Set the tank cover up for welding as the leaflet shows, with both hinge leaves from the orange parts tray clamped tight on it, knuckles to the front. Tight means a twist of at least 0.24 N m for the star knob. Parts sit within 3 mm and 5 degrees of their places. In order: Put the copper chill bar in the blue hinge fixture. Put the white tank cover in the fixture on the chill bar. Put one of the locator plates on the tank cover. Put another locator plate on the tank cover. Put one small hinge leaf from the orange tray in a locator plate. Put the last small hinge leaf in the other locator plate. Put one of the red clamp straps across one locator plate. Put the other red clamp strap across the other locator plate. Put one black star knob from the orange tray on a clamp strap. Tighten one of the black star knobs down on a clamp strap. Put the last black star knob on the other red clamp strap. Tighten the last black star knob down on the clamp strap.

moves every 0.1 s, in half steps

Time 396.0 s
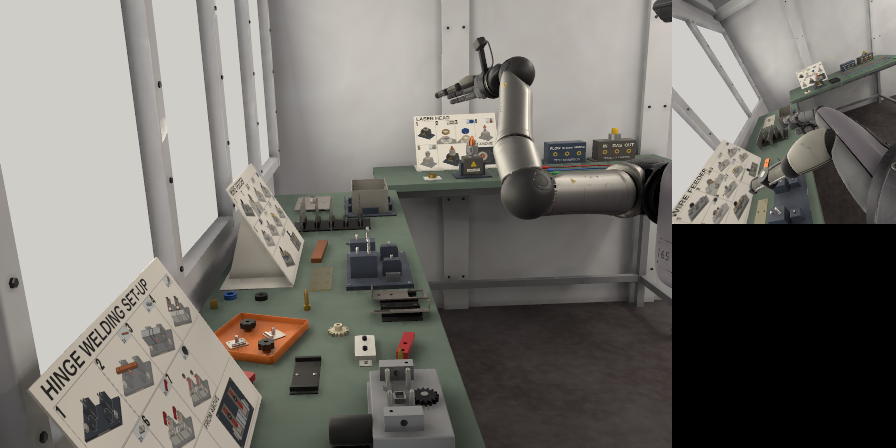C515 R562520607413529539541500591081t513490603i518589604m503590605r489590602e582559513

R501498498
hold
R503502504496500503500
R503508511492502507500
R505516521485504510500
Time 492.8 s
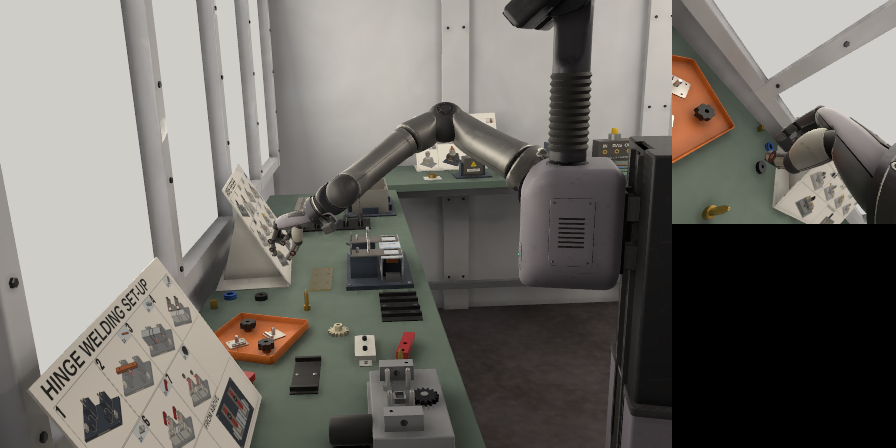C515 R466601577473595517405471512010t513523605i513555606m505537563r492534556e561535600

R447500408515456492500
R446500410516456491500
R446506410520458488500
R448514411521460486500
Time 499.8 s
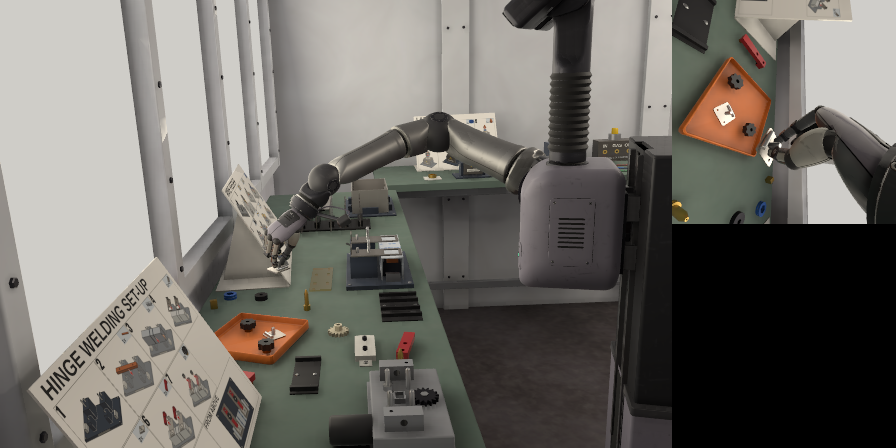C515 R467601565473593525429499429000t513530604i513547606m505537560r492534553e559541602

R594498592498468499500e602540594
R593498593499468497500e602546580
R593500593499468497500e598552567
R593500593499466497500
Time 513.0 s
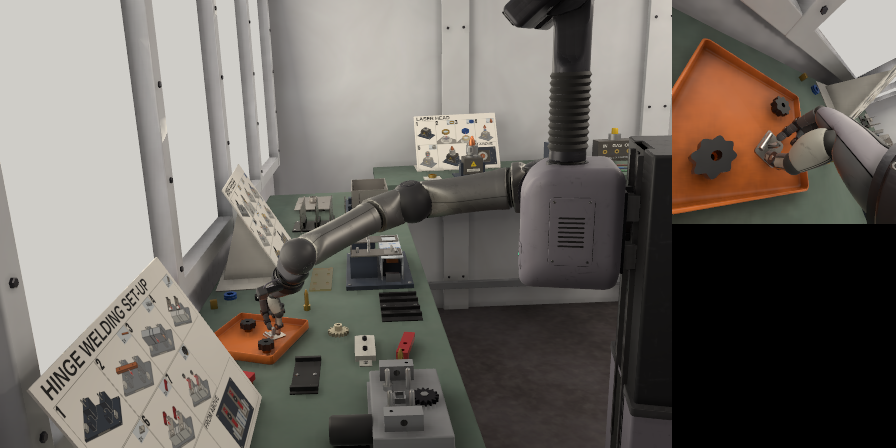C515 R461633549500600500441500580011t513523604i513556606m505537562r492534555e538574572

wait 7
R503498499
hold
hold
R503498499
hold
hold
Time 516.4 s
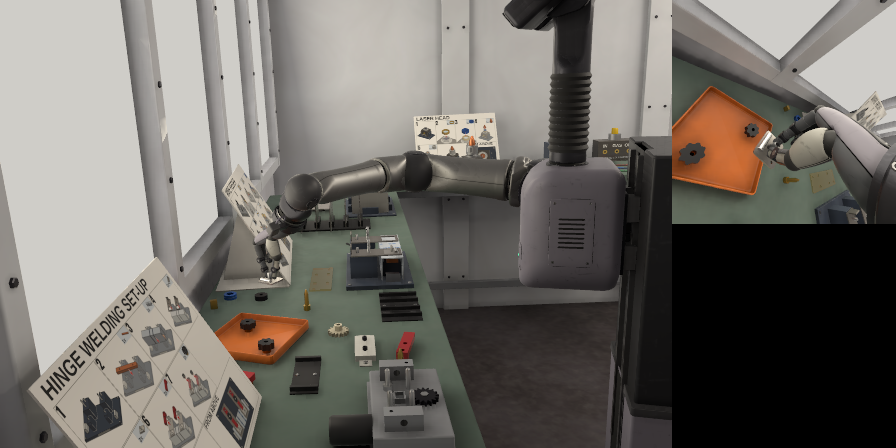C515 R462602549500600500422500563000t513528604i514545606m505537560r492534553e541559581

hold
hold
hold
B500494500
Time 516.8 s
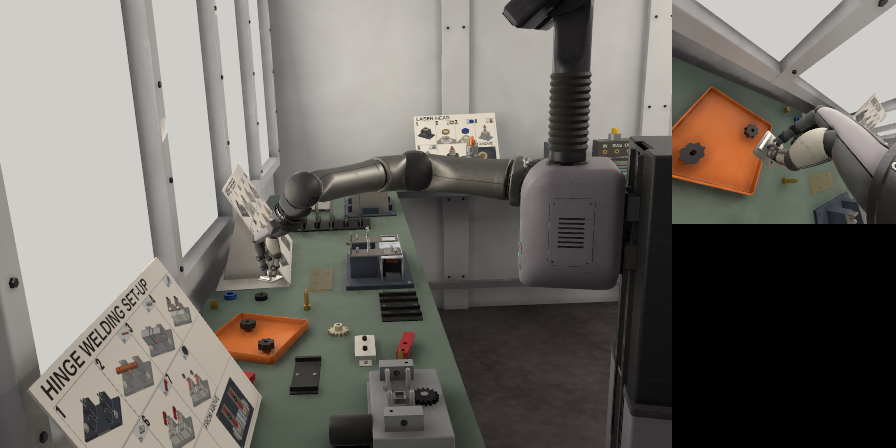C515 R462601549500600500422500562000t513528604i514545606m505537560r492534553e541559581

B499483500
B498471500
R506496510 B498460500
R505496507 B498451500
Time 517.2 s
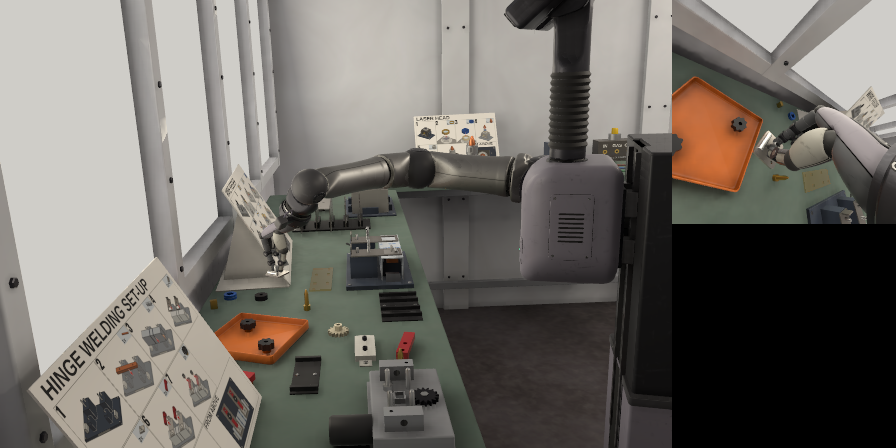C515 R465601560500600500422500563000t513528604i514545606m505537560r492534553e545559592

B497444501
B497440501
B497437500
B497436500
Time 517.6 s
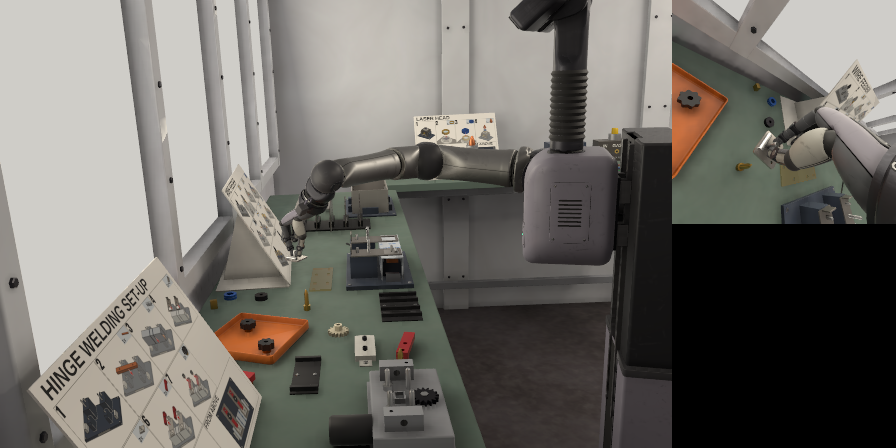C515 R474601585500600500422500562000t513528604i514545606m505537560r492534553e553559617

B497438500
B497443500
B498449500
B498457501
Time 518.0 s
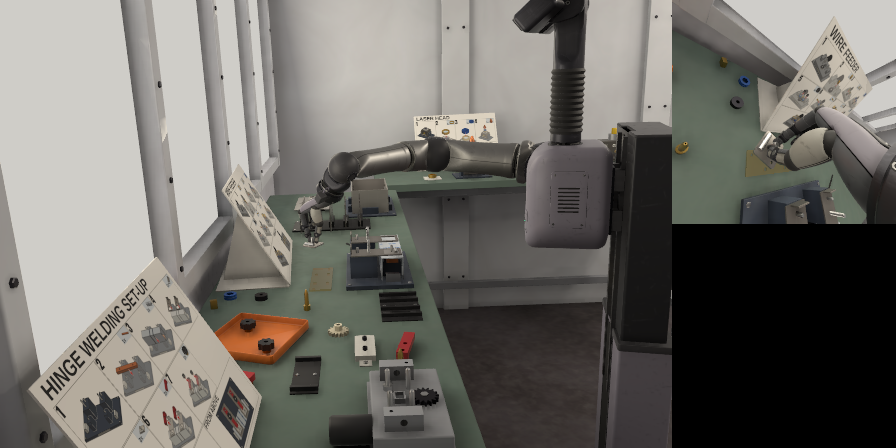C515 R481601607500600500422500562000t513528604i514545606m505537560r492534553e561559641

B498467500
B499479500
B500491500
hold
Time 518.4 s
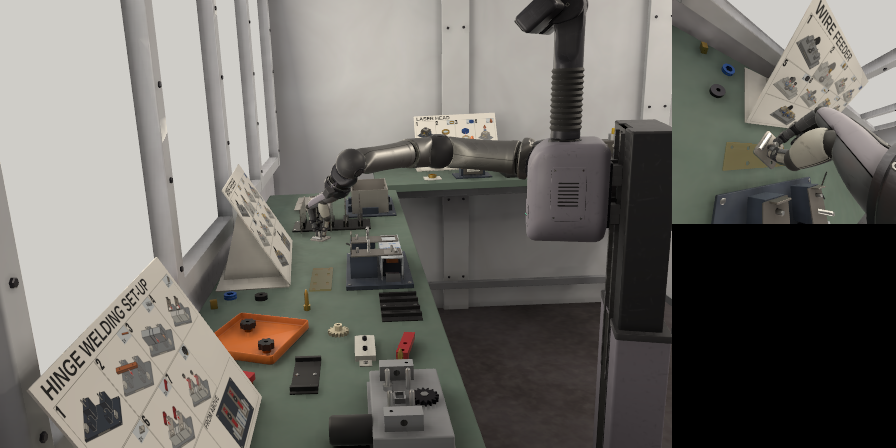C515 R486601619500600500422500562000t513528604i514545606m505537560r492534553e564559651

hold
hold
hold
hold
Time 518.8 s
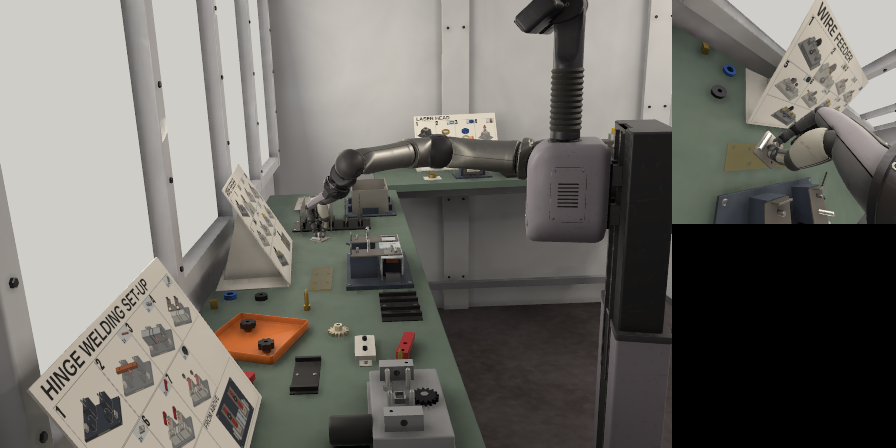C515 R485601619500600500422500562000t513528604i514545606m505537560r492534553e564559651

hold
hold
R509498505500492500500
R517498514500484500500
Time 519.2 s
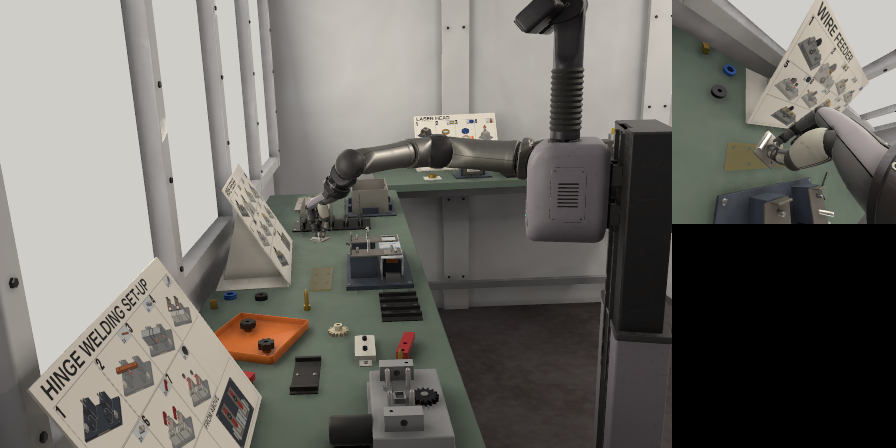C515 R485601618500600500422500562000t513528604i514545606m505537560r492534553e565559651

R531498526500472500500
R542498536500464500500
R544498540500456500500
R545498538500454500500e552508576
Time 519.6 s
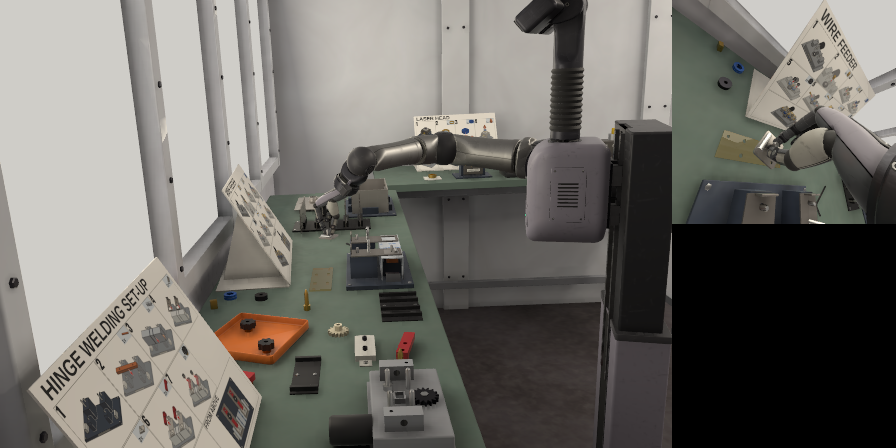C515 R490601624500600500412500548000t513528604i514545606m505537560r492534553e571558663

R541498533500454500500e551510566
R536498531500454500500e552510560
R532496529500454500500e548510551
R531498526500454500500
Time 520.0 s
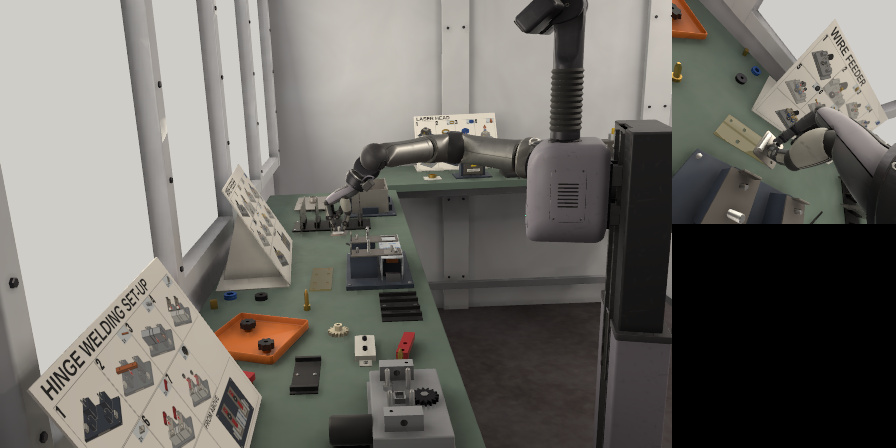C515 R498601631500600500402500518000t513528604i514545606m505537560r492534553e580560674

R531498526500454500500
R531498526500454500500
R531498526500454500500
R530498525500454500500
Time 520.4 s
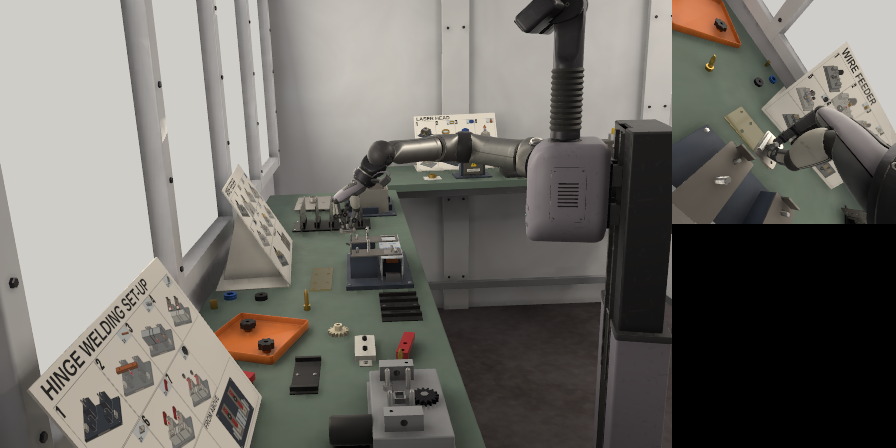C515 R503601636499600500401499490000t513528604i514545606m505537560r492534553e588561681

R530498525500454500500
R530498525500452500500
R530498525500452500500e532516520
R530498525500454500500
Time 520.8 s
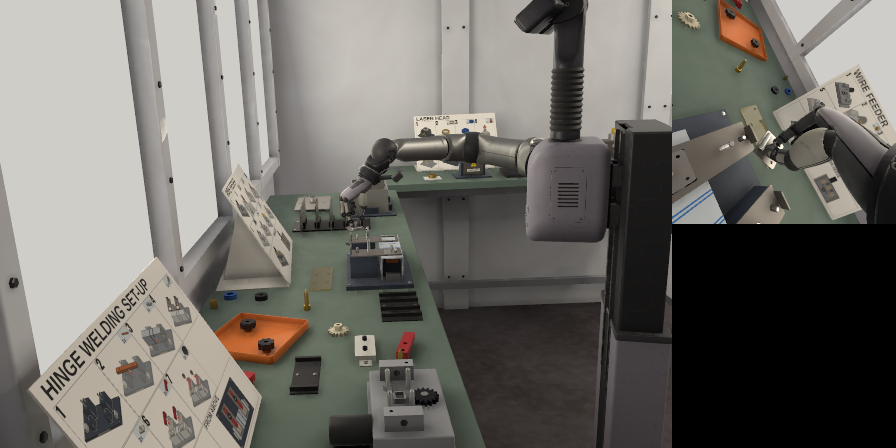C515 R508601640499600500408499462000t513528604i514545606m505537560r492534553e595563685

R530498525500454500500t499502499m500500499
R530498525500454500500
R530498525500454500500
R530498525500452500500
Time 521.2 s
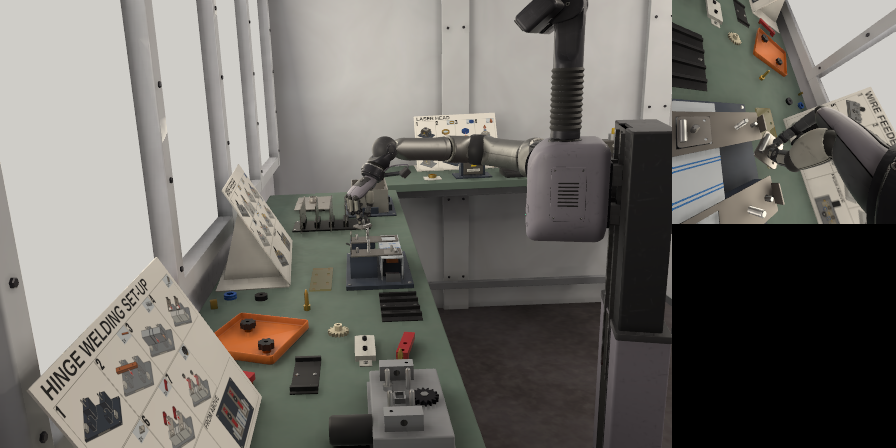C515 R513601645499600500420499441000t512528604i514545606m505537559r492534553e599565688

R530498525500452500500
R531500526500452500500
R531500526500454500500e504512502
R530502528500454500500t501503499e502512501
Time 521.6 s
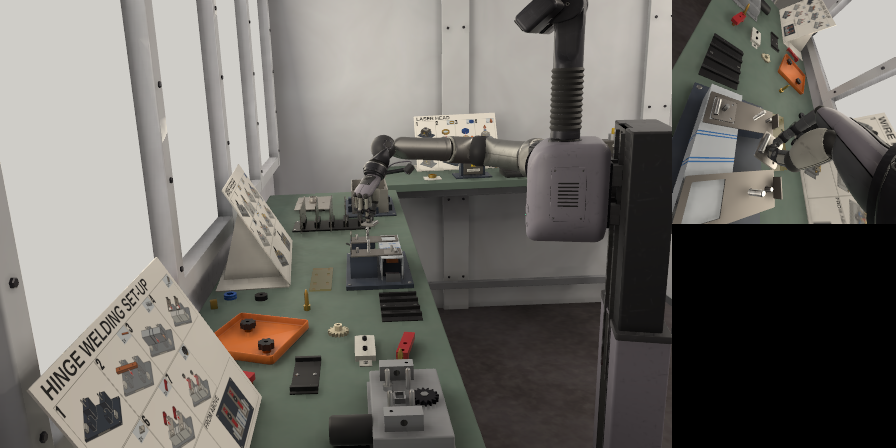C515 R518601650499600499440499420000t512528604i514545606m505537559r492534553e601566689

R532506529500454500500e502510501
R534512530500454500500e502508501
R539518533500454500500e504510502
R540524535500454500500e508514502
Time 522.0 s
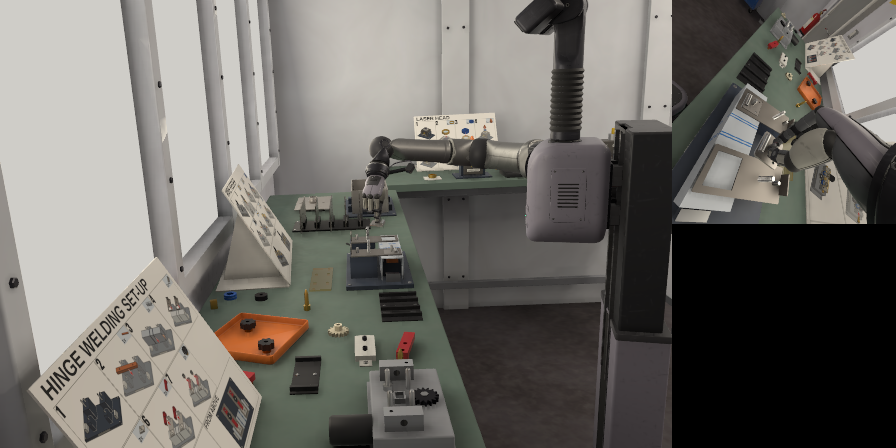C515 R524603656499600499468499405000t512528604i514545606m505537559r492534553e602568689

R542534536500454500500
R538542534500458500500
R527544521501470498500
R513542509
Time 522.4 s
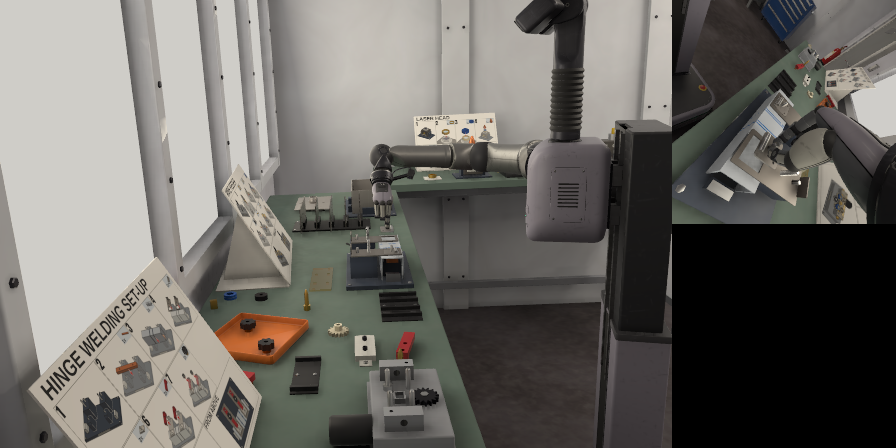C515 R531610662500600498492498400000t512528604i514545606m505537559r492534553e603570689

R504528500
hold
R501500498502500501500
hold
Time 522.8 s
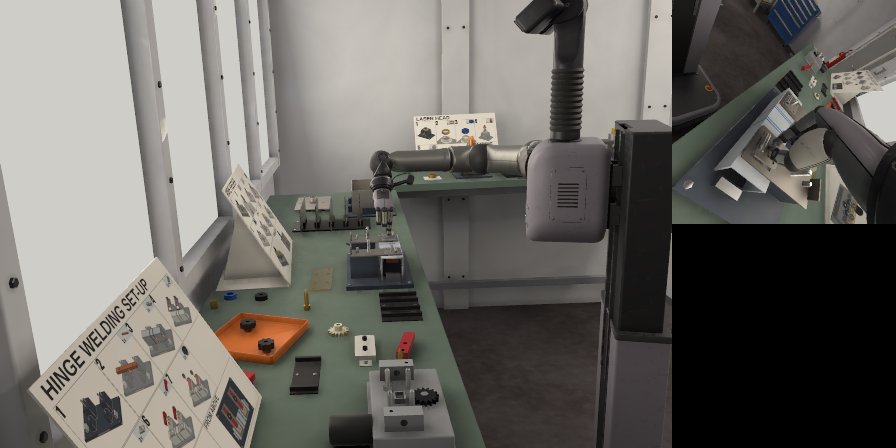C515 R531614662500600499494499400000t512528604i514545606m505537559r492534553e603571689

hold
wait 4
R500498496
hold
Rt501502500
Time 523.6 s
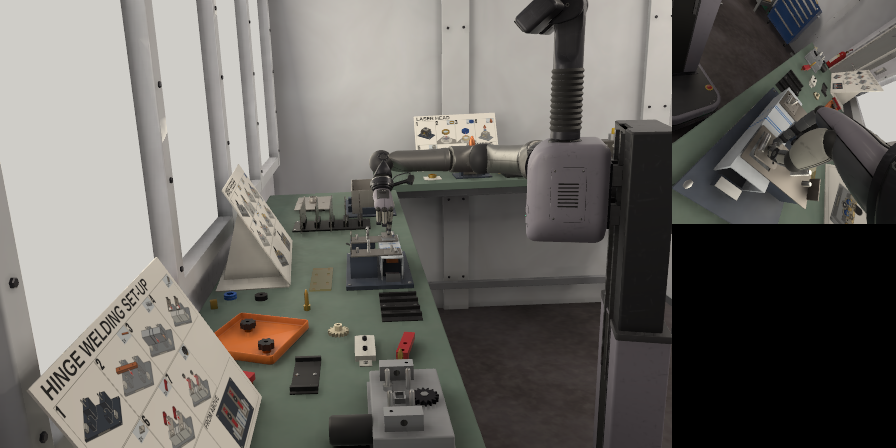C515 R531614662500600499494499400000t512528604i514545606m505537559r492534553e603571689

hold
hold
R499502497493508492500
R499504497486514483500
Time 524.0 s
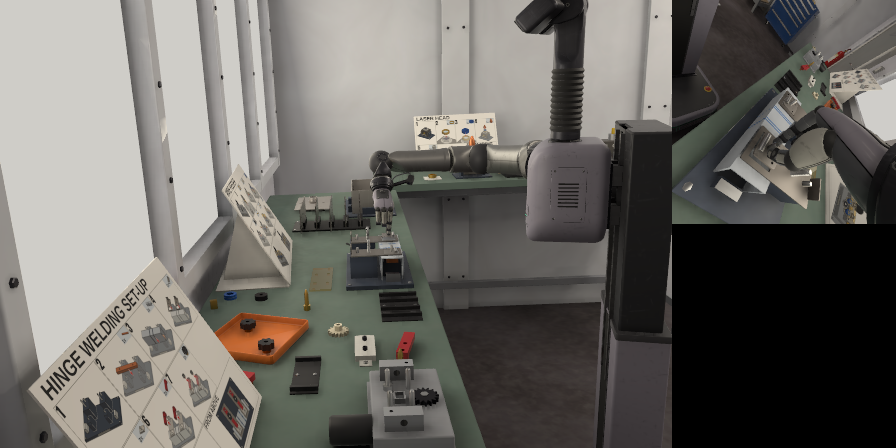C515 R531614662502600497492497400000t512528604i514545606m505537559r492534553e603571689

R499508497487512486500
R499506497493506492500
R500504500
R500500500
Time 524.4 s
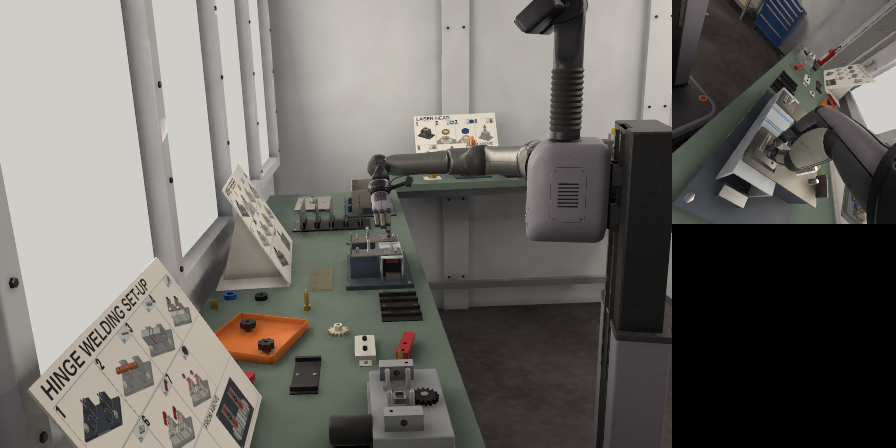C515 R531615662507599492488493401000t512528604i514545606m505537559r492534553e601572688

R497500501
R496500503
R498500499504500505500
R502500496509500509500
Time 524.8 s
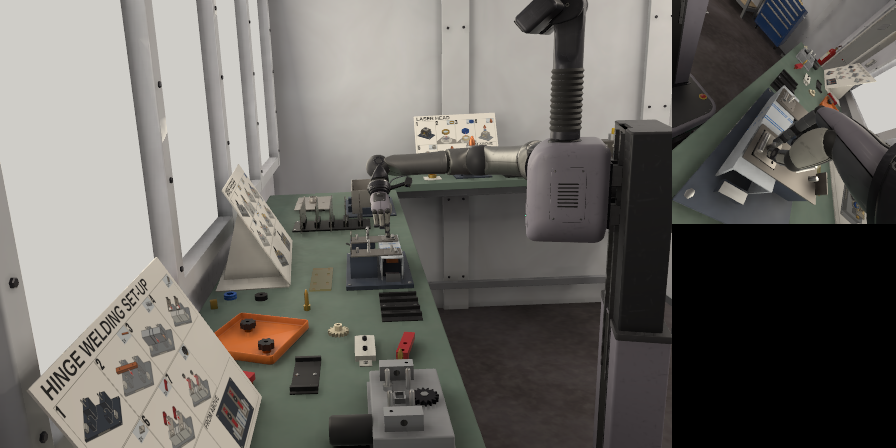C515 R530616663506600494488494401000t513528604i514545606m505537559r492534553e601572688

R505502496511500513500
R506502494511500513500
R505502496509500509500
R503500495
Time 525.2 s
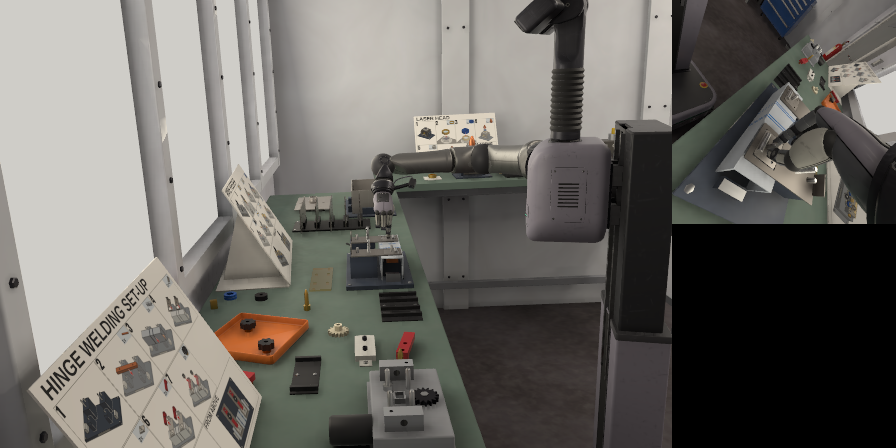C515 R531616662500600499488499401000t513528604i514545606m505537559r492534553e604572689

hold
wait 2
R501496498
R501490498
R501486498
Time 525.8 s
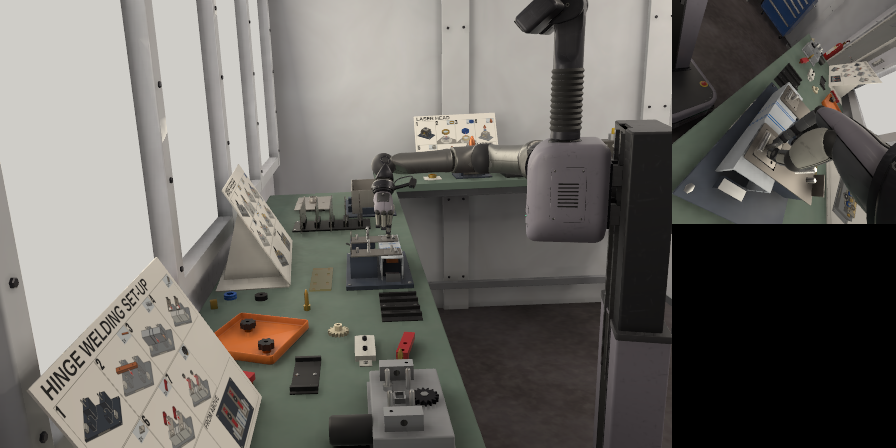C515 R531616662499600500488500401000t513528604i514545606m505537559r492534553e604571690

R501486498
hold
R499494497
hold
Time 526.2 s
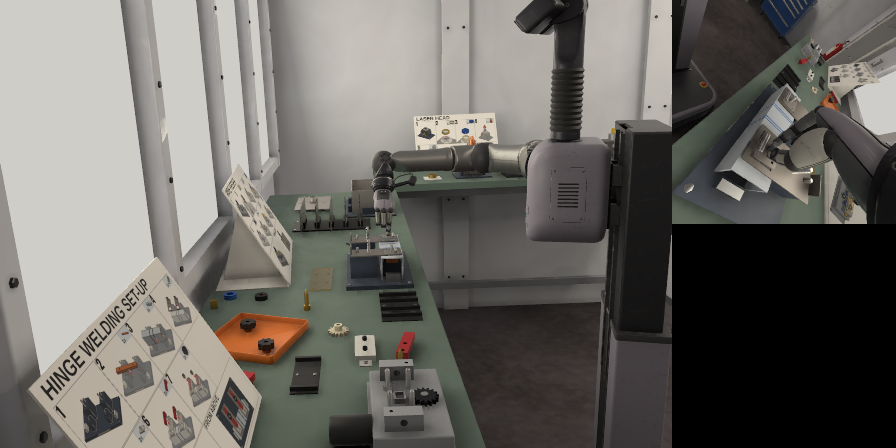C515 R531614662499600500488500401000t513528604i514545606m505537559r492534553e605571690

hold
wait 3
R502498496503502499500
R502498496505504498500
R501498498505504498500
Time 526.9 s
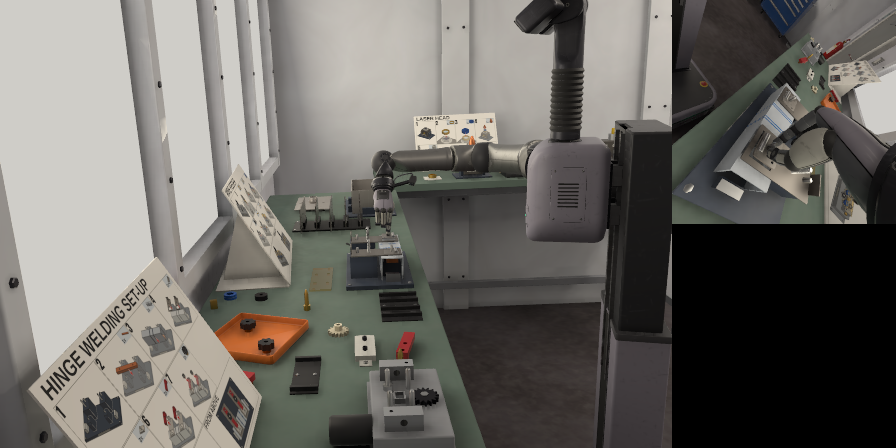C515 R531614662500600501487501401000t513528604i514545606m505537559r492534553e605571690

R499498497505504498500
hold
hold
hold
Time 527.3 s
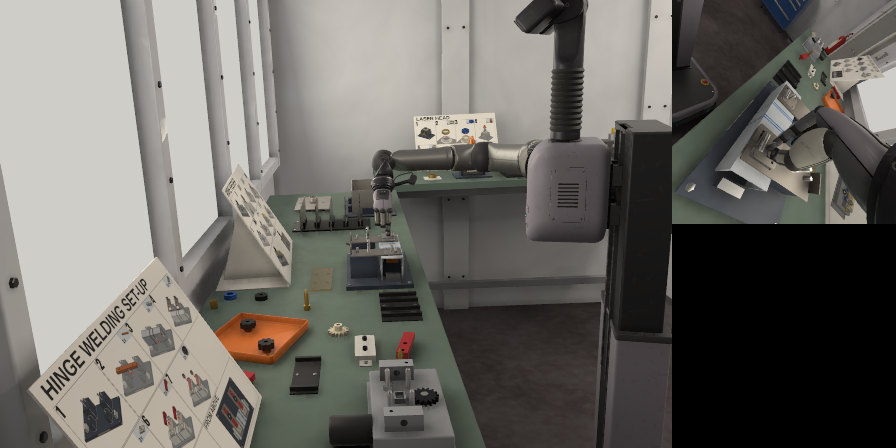C515 R531614662500600503485503401000t513528604i514545606m505537559r492534553e604570690

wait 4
R501500498493500492500
R503500499488500484500
R501504498488500484500
R501506498
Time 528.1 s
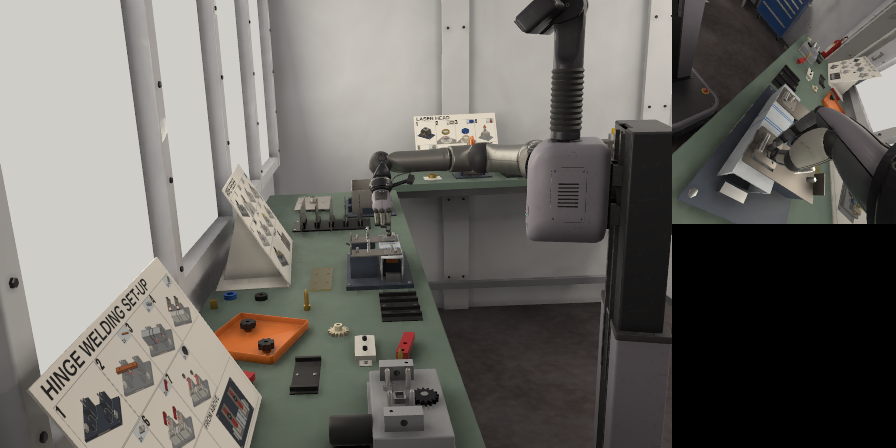C515 R531615662506600499485500401000t513528604i514545606m505537559r492534553e602571689

R500504500
R499500502
R497498501e495510497
R497498501502500501500e496508498
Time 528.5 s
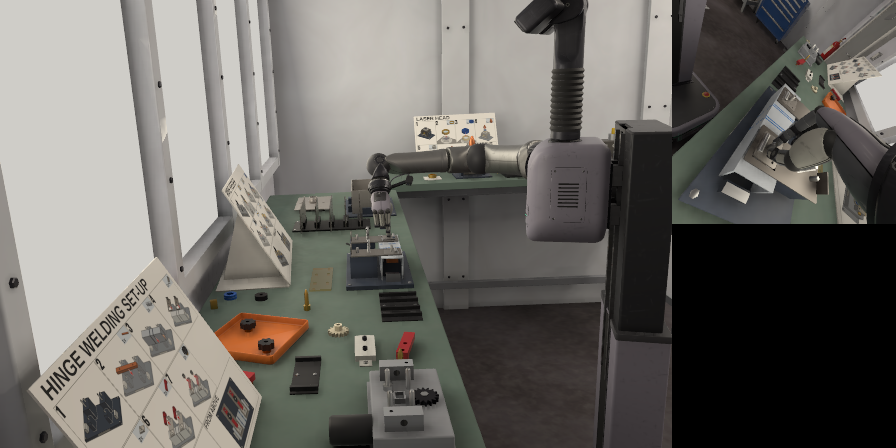C515 R531615662508600497486498401000t513528604i514545606m505537559r492534553e601571688

R498500499504500505500
R502502496509500509500
R503502495511500513500
R506502494514500512500
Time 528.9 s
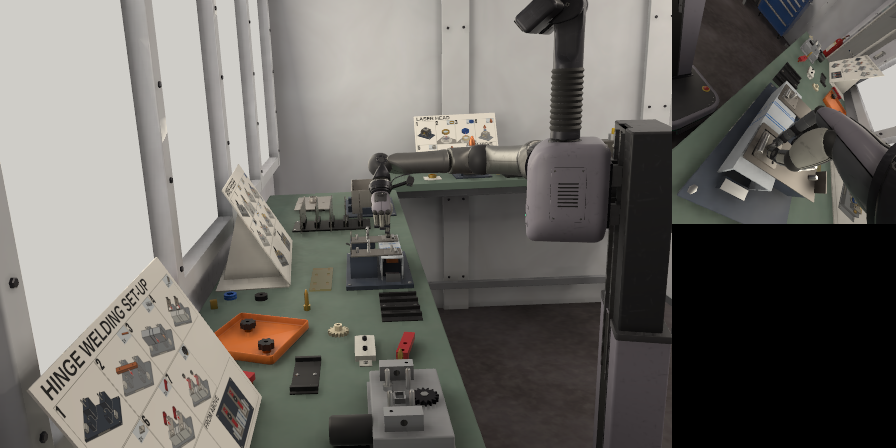C515 R531616662504600501486501401000t513528604i514545606m505537559r492534553e603572689

R505502496
hold
R502502496
hold
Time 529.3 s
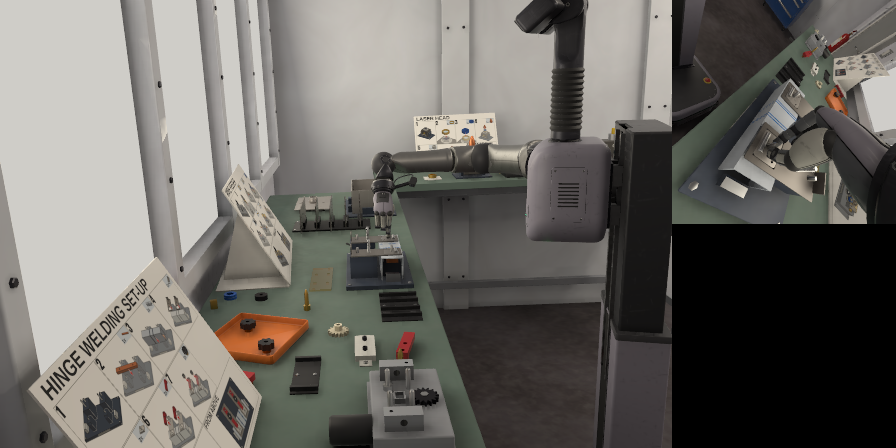C515 R531616662501600505485505401000t513528604i514545606m505537559r492534553e604571689

hold
hold
R501494498
R501490498
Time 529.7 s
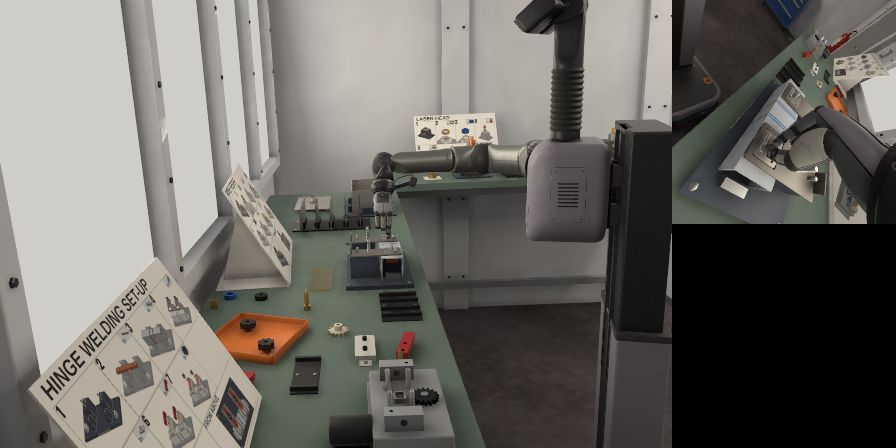C515 R531616662501600505485505401000t513528604i514545606m505537559r492534553e604571689

R501486498499500502500
R501484498
hold
hold
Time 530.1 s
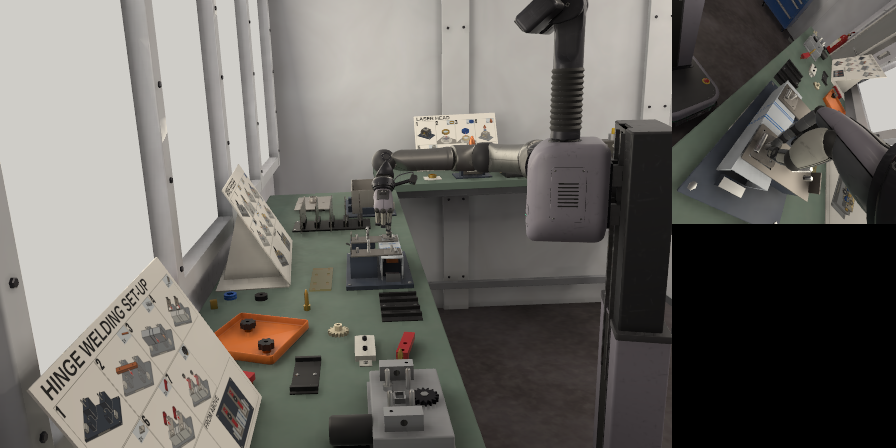C515 R531614662500600505485505401000t513529604i514543605m505537559r492534553e605571690

hold
hold
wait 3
R500500496489502494500
R501502494479502489500
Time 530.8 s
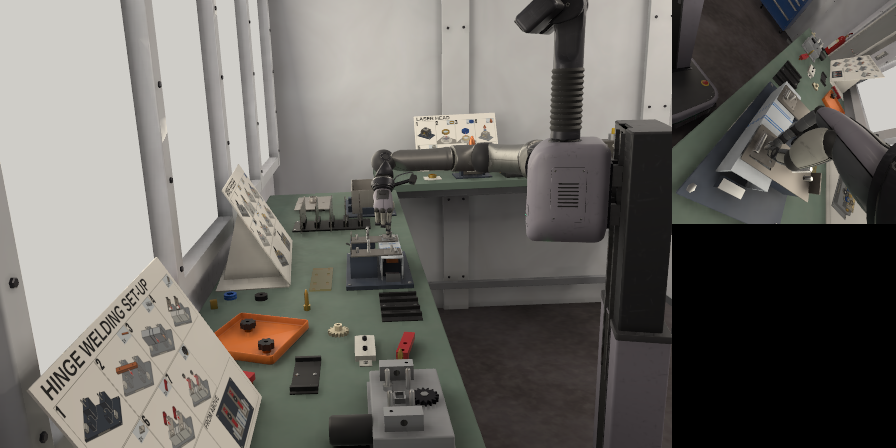C515 R531614662502600501485502401000t513529604i514543605m505537559r492534553e604571690

R500504496481502490500
R500506496
R499504497
R500502500
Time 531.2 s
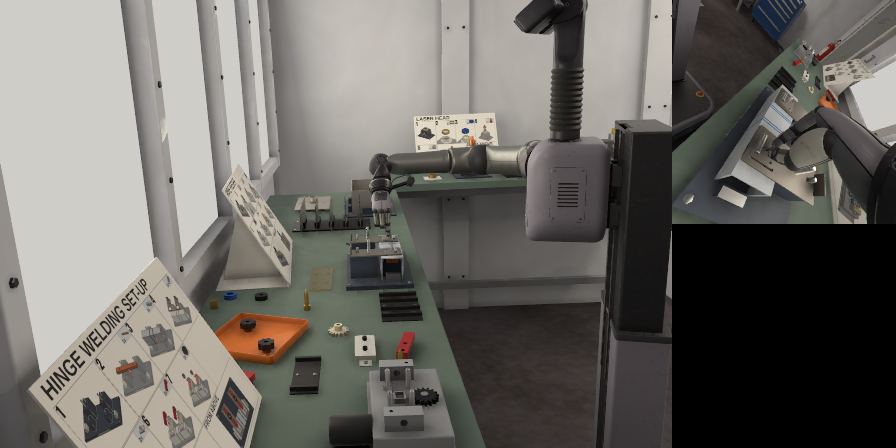C515 R531615662506600494484495401000t512529604i514543605m505537559r492534553e603572689

R499500502
R499500502
R500502500504500505500
R502502496509500509500i500498499
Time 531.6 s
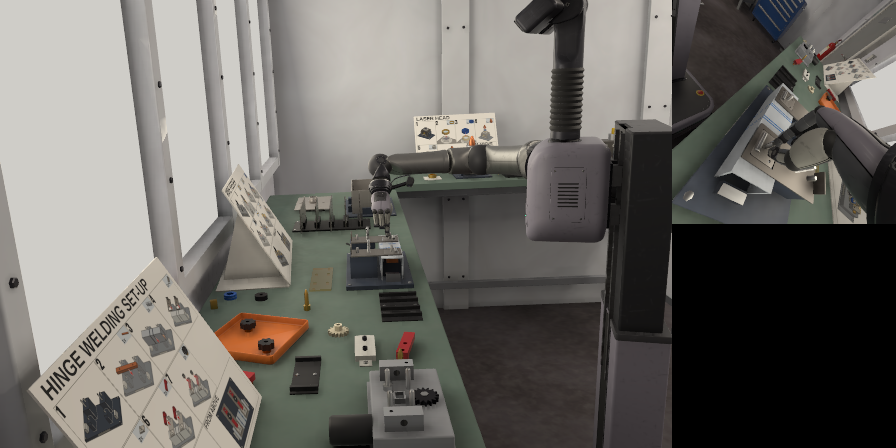C515 R530616662505600495484496401000t512530604i514543605m505537559r492534553e602572689

R505502496512500511500
R506504494512500511500
R506504494510500507500
Ri500499500
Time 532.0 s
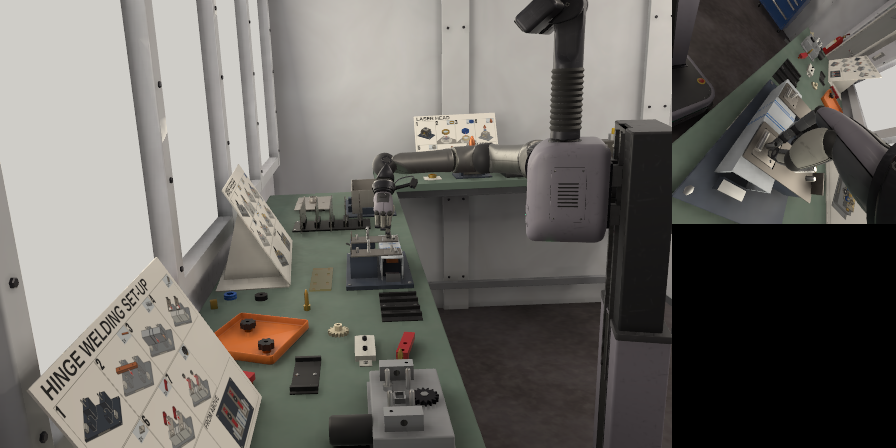C515 R531616662499600502484502401000t512529604i514543605m505537559r492534553e605571690

hold
Rt502502500
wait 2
Rt501501500i500499500
Rt500500499i500501500
Rt500498500i500501500
Rt500497500i500503500
